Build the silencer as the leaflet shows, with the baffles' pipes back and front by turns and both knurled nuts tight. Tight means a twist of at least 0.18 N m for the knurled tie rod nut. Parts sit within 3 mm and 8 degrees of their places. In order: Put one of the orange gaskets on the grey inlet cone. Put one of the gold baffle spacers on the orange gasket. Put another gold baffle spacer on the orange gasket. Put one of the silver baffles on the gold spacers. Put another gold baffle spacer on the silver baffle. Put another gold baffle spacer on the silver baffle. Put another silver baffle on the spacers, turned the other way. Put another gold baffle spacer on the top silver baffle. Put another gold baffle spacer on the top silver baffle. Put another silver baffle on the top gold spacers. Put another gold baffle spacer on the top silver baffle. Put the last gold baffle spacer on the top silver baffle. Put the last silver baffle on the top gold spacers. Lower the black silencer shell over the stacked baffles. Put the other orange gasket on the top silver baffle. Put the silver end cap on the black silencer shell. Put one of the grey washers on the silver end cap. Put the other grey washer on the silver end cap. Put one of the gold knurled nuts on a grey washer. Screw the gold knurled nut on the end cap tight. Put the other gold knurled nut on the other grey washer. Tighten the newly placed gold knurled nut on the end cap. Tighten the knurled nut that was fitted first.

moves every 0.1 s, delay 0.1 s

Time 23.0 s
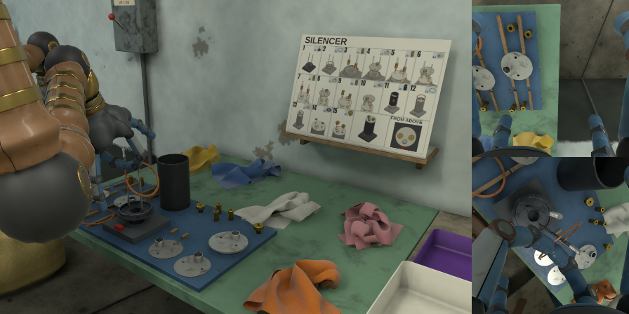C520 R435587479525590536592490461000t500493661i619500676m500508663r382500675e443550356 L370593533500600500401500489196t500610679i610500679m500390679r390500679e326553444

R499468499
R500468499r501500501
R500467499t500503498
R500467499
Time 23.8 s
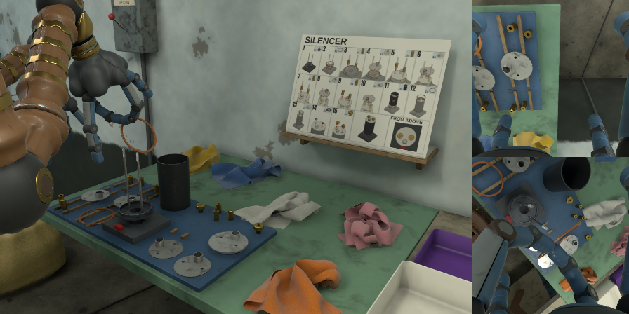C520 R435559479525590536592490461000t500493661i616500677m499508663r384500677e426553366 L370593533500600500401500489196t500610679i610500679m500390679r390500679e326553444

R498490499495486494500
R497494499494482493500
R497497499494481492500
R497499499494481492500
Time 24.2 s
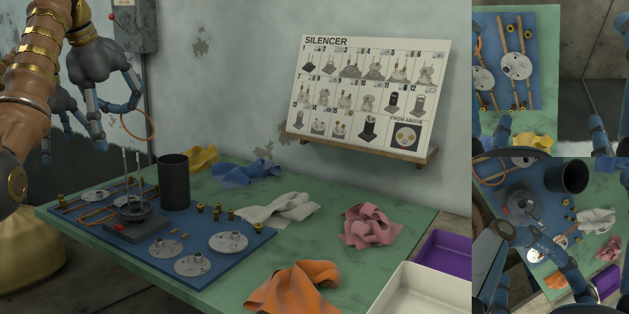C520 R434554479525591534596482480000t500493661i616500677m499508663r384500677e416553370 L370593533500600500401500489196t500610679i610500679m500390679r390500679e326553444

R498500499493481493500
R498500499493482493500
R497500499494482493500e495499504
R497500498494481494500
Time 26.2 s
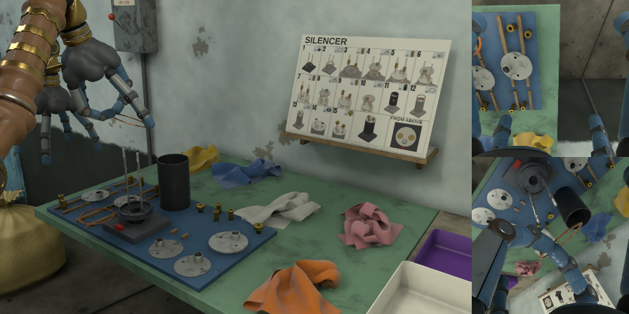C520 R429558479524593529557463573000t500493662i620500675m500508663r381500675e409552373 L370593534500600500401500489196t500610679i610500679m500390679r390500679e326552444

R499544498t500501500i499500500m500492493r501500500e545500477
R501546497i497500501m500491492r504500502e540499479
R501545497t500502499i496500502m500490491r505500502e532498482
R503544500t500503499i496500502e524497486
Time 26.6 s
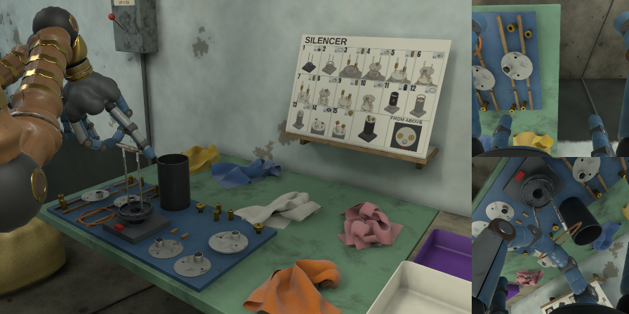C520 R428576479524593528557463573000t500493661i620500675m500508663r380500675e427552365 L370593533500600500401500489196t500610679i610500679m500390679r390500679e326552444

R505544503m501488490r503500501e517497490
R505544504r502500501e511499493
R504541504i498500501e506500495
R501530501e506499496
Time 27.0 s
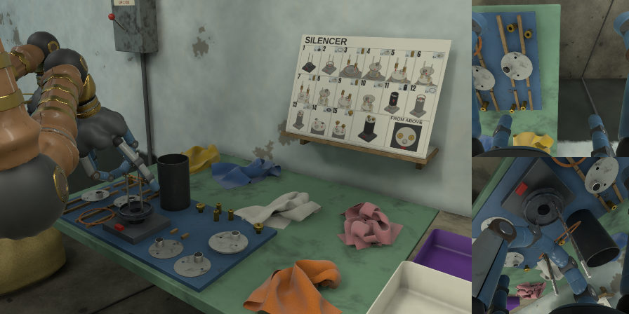C520 R430596480524593528557463573000t500493662i617500676m500508663r384500676e434551360 L370593533500600500401500489196t500610679i610500679m500390679r390500679e326552444

R497520497e507498495
R495515494e508498494
R495513493t500502499m500490490e508499495
R497513494t500500501m500493493e506499496
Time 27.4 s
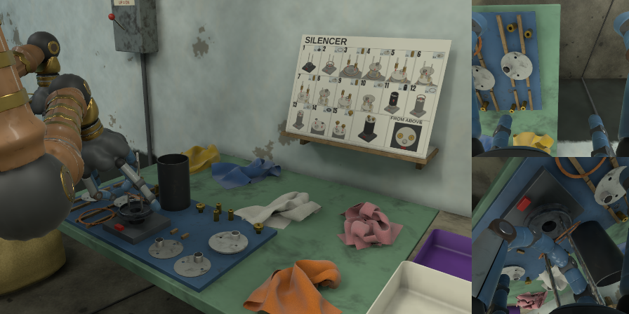C520 R429607480524593529557463573000t500493662i616500677m500508663r384500677e437551359 L370593533500600500401500489196t500610679i610500679m500390679r390500679e326552444

R497514495i503500499m500494495r497500499e503500497
R497513495i505500498m500494494r495500498e503500497
R497510494i506500497r495500498
R496508494r496500498
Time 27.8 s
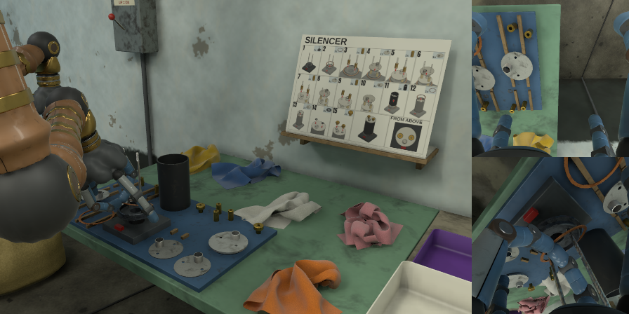C520 R428612478524593529557463573000t500492662i617500677m500508663r383500676e440551357 L370593533500600500401500489196t500610679i610500679m500390679r390500679e326553444

R496508495e508498500
R497507496t500501499i502500499m501492493r498500499e510497502
R497506498t500503497i499500500m501493495r501500500e508498502
R498503498i497500501r503500501
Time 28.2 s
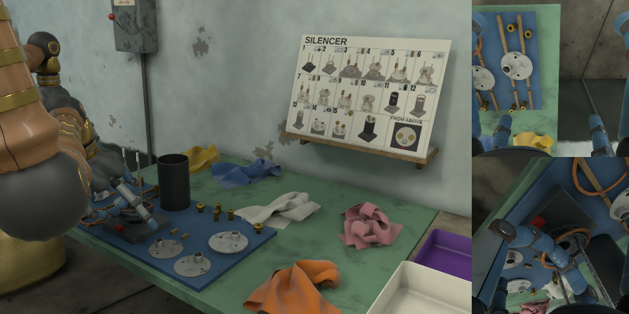C520 R427617477524593529557463573000t500493663i622500674m499509663r378500674e443550357 L370593534500600500401500489196t500610679i610500679m500390679r390500679e326552444

Rt500504497m501492494
Rm501491493r502500501
Rt500504496m501490493
Rt500503497m501492495
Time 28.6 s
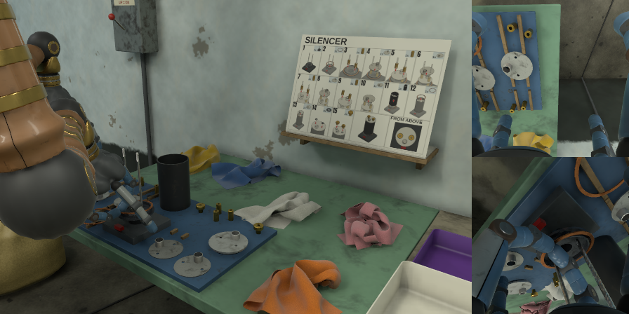C520 R427618477524593529557463573000t500493662i619500675m499509663r381500675e444549357 L370593533500600500401500489196t500610679i610500679m500390679r390500679e326553444

Rt500501499m500497498
Rt500499500m500501500r499500500
Rt500498500m500502500
R498499499t500498500m500502500
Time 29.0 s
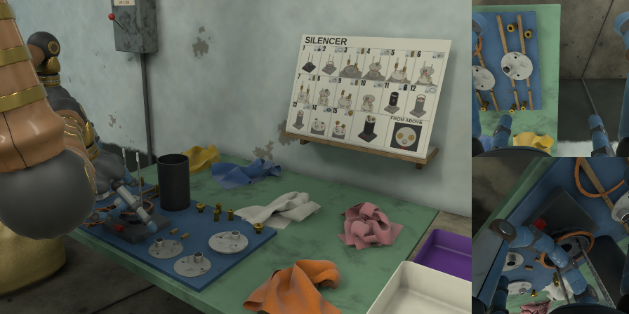C520 R427618477524593529557463573000t500493662i619500675m499510664r381500675e444549357 L370593533500600500401500489196t500610679i610500679m500390679r390500679e326553444

Rt500497500m500502499
Rt500494500i505500498m500506499r496500497
Rt500494500i514500492m501506499r485500491
Ri517500490r483500490
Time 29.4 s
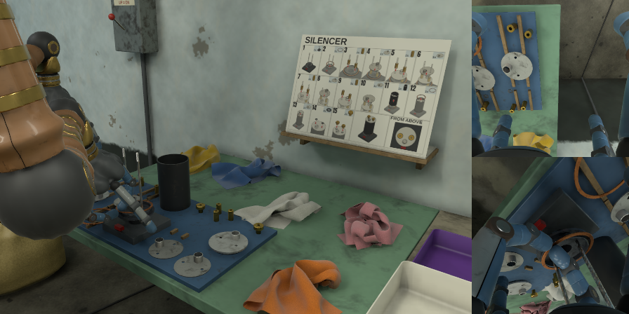C520 R427618477524593529557463573005t500489662i620500675m499513663r380500675e444549357 L370593533500600500401500489196t500610679i610500679m500390679r390500679e326553444

Ri516500489r485500490
Ri513500491m501499500r488500491
Ri509500493r491500493
Ri506500495r493500495
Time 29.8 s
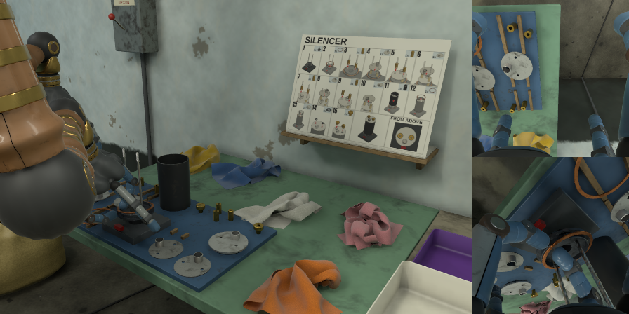C520 R427618477524593529557463573013t500485662i637500664m500518663r363500665e444549357 L370593533500600500401500489196t500610679i610500679m500390679r390500679e326553444

R500496499m500499500
R500493499i504500496r499500499
R499489499
R499486499
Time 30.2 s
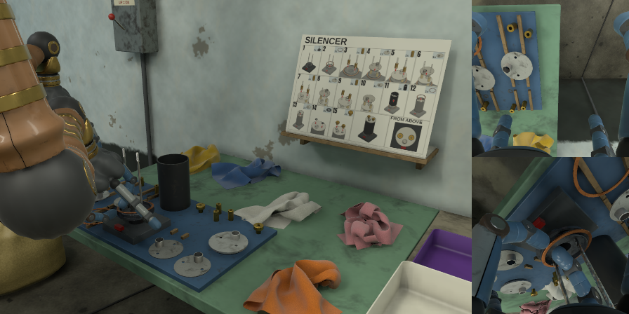C520 R427616477523593529557463573012t500485662i643500661m500516663r355500659e444549357 L370593533500600500401500489196t500610679i610500679m500390679r390500679e326553444

R499481499r498500498
R499478499
R500485499
R500495499
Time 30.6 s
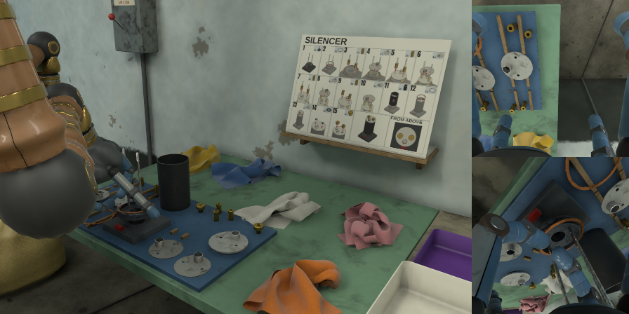C520 R426609476523593529557463573012t500485662i643500660m500516663r356500659e445549358 L370593533500600500401500489196t500610679i610500679m500390679r390500679e326553444

hold
Rr497500497
R500501499500499500500t500497500m500503500
R503506498500493500500t500494500m500506500e508497495
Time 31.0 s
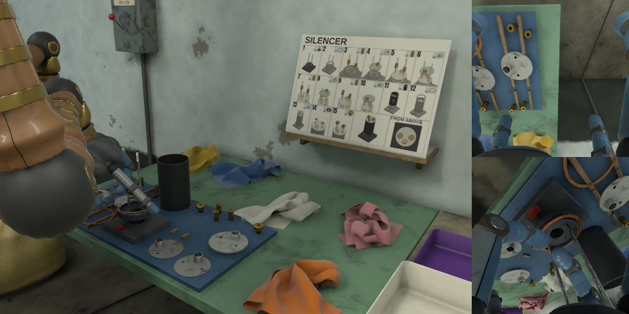C520 R427607477523593529557463573012t500485662i643500660m500516663r356500660e444549358 L370593533500600500401500489196t500610679i610500679m500390679r390500679e326553444

R507512497500487500500e518494492
R508515496500485500500e523493491
R508515496501485500500e524492492
R506513496501488500500
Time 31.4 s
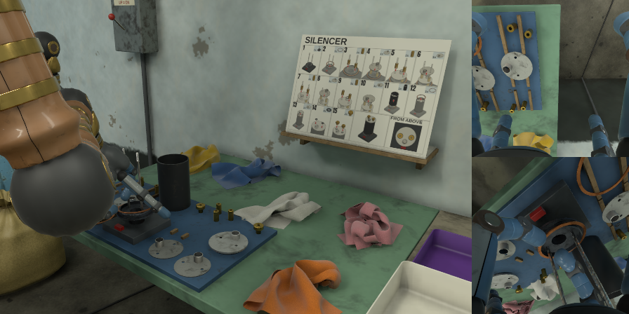C520 R429612476519593532545463581023t500479662i643500660m500521663r356500660e451547355 L370593533500600500401500489196t500610679i610500679m500390679r390500679e326552444

R504512497500492501500
R501511498
R500509498
R499505496
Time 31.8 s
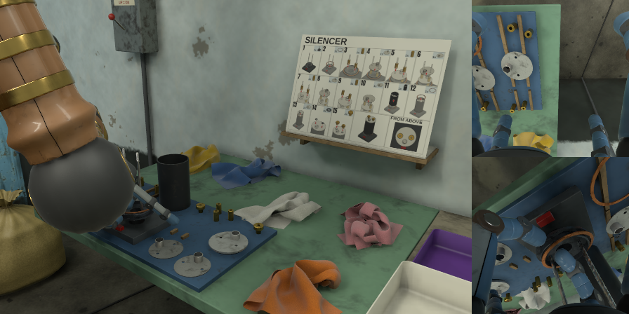C520 R430618475514593534534463586024t500479663i643500660m500522663r356500660e457545353 L370593533500600500401500489196t500610679i610500679m500390679r390500679e326552444

R500502494
R500500494
R499500494
R499500494
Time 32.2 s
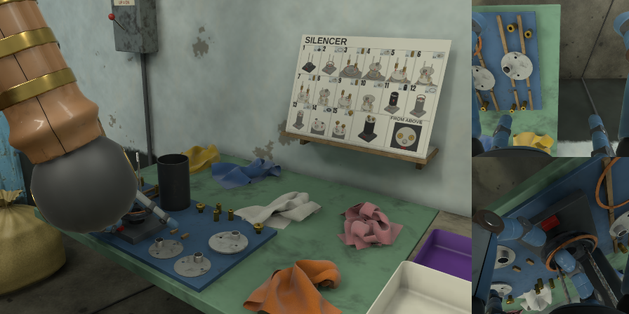C520 R430620473514593534535463586024t500479663i643500660m500522663r356500660e458545352 L370593533500600500401500489196t500610679i610500679m500390679r390500679e326552444

R500500494
R500498495
R499494496
R498487498m499497498
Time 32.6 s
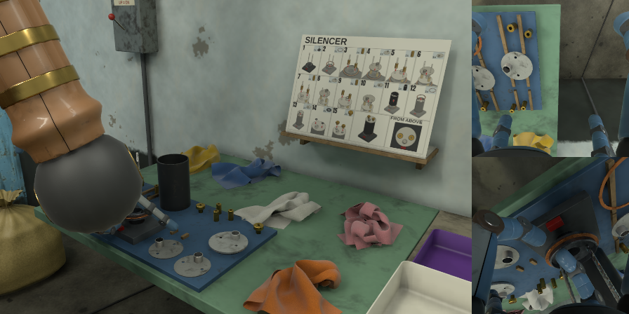C520 R430619471514593534535463586026t500479663i643500660m501524664r356500660e460544351 L370593533500600500401500489196t500610679i610500679m500390679r390500679e326552444

R498482500
R497479501m500499500
R498480501e496502501
R498488500
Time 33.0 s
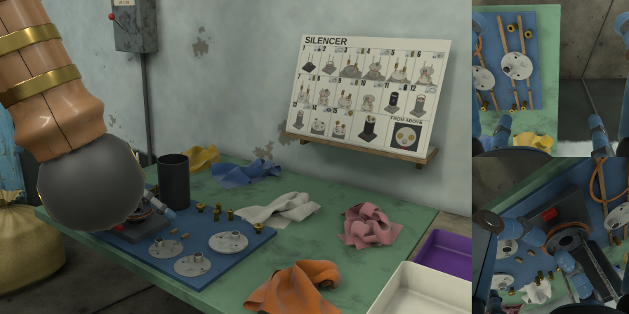C520 R430613471514593534535463586023t500479662i643500660m500521662r356500660e460543351 L370593533500600500401500489196t500610679i610500679m500390679r390500679e326552444

R499496500
hold
hold
R500484499
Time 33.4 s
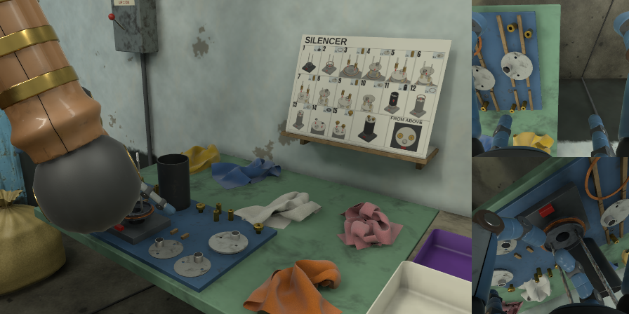C520 R429610472514593534535463586023t500479662i643500660m500521663r356500660e459544351 L370593533500600500401500489196t500610679i610500679m500390679r390500679e326552444

R500468498
R500457498
R500451498e495503505
R500448499e490505508
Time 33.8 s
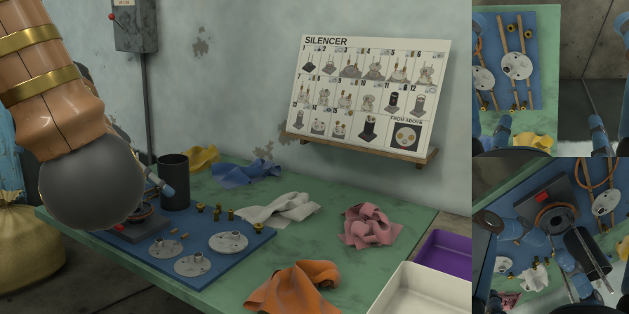C520 R430595471514593534535463586023t500479662i643500660m500521663r356500660e460543352 L370593533500600500401500489196t500610679i610500679m500390679r390500679e326552444

R502450501e486507512
R516463508497502501500
R531479514495505503500
R537494515494506504500
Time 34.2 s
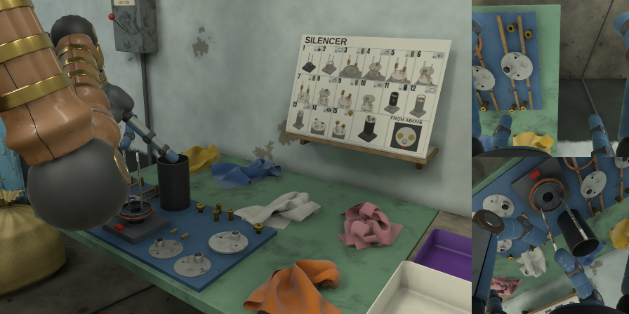C520 R433578473514593533536464586023t500479662i643500660m500521663r356500660e455546356 L370593533500600500401500489196t500610679i610500679m500390679r390500679e326553444

R537503513494505504500
R535508512494505503500e495500522
R532508511495505502500e522491520
R531506512496505502500e534487519
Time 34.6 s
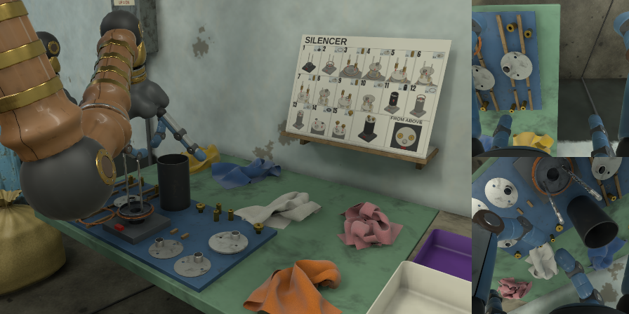C520 R450579480509597521545477586023t500479662i643500660m500521663r356500660e447548366 L370593534500600500401500489196t500610679i610500679m500390679r390500679e326552444

R535506513495505503500e534485521
R541507515494506504500e534482525
R546508517493506504500e536479527
R548509518493506504500e536476530
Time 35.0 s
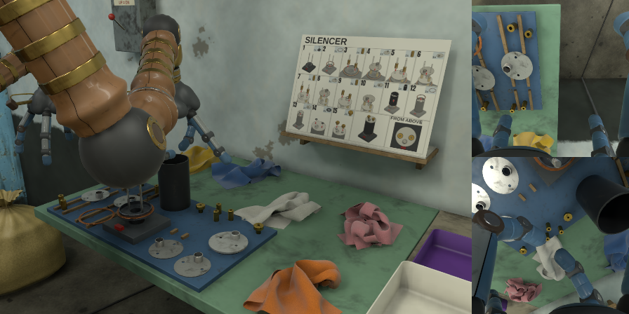C520 R466582486505599511553488584023t500479662i643500660m500521663r356500660e462542376 L370593533499600500401499489196t500610679i610500679m500390679r390500679e326552444

R546509518494506503500e532475530
R539507516495506502500
R527504511496504502500
R512501505
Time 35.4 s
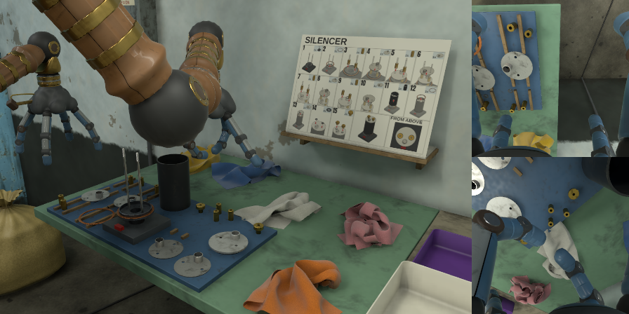C520 R484586493501600500561500579023t500479662i643500660m500521663r356500660e475532388 L370593534499600500401499489196t500610679i610500679m500390679r390500679e326553444

hold
R500499498
hold
hold
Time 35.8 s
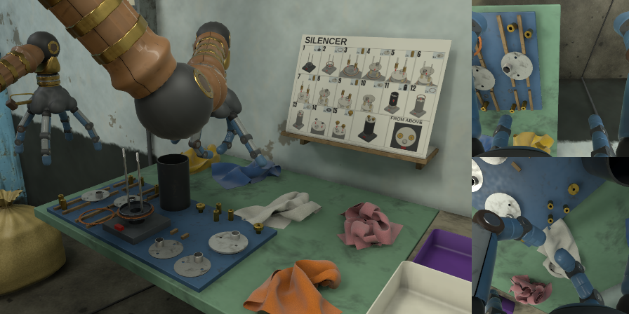C520 R486586494500600499561500579023t500479662i643500660m500521663r356500660e477530391 L370593533500600500401500489196t500610679i610500679m500390679r390500679e326553444

hold
hold
R500500499
hold
hold
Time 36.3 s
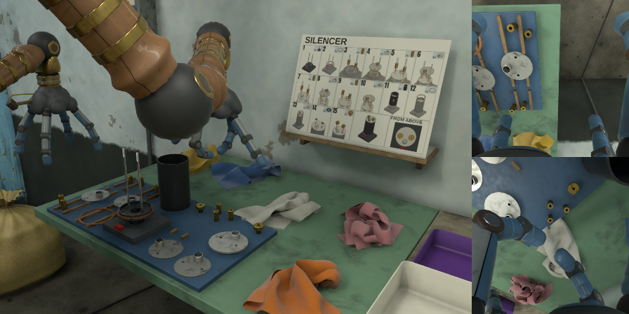C520 R486586494500600500561500579023t500479662i643500660m500521663r356500660e477530391 L370593533500600500401500489196t500610679i610500679m500390679r390500679e326553444

Rm500501500
Rt500492506i501500499m500508506r500500499
Rt500470517i490500507m500528515r510500508
Rt500442520i478500514m500563520r522500514
Rt500429511i473500515m500571511r527500515
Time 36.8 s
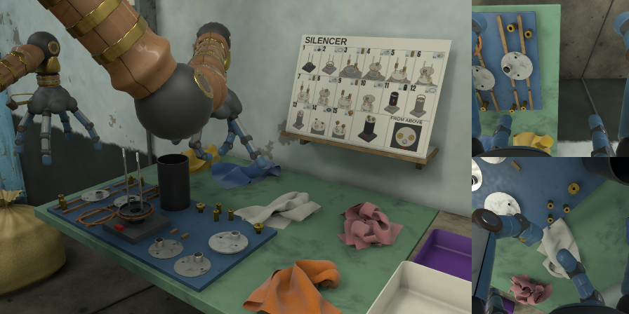C520 R486587494500600500561500579043t500468670i640500663m500530670r361500664e477530391 L370593533500600500401500489196t500610679i610500679m500390679r390500679e326553444

Rt500444499i481500508m500560500r521500509
Rt500468495i489500503m500533495
Rr504500500
hold
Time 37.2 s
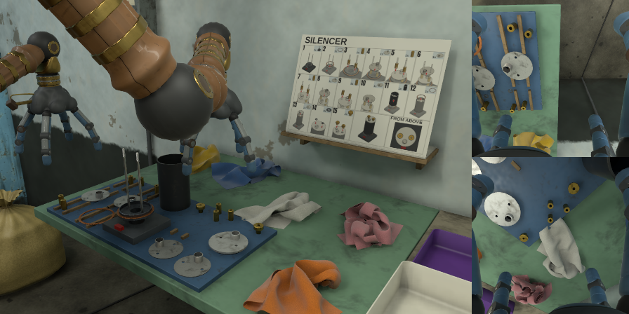C520 R486587494500600500561500579191t500394680i611500679m500605680r390500679e477530391 L370593533500600500401500489196t500610679i610500679m500390679r390500679e326553444

hold
R499503499t500504500i498500500m500499499r502500500 L489498506
R499506499t500512500i492500500m500493500r507500500 L478497512500499500500
R498508499t500512500i488500500m500489500r512500500 L474498513
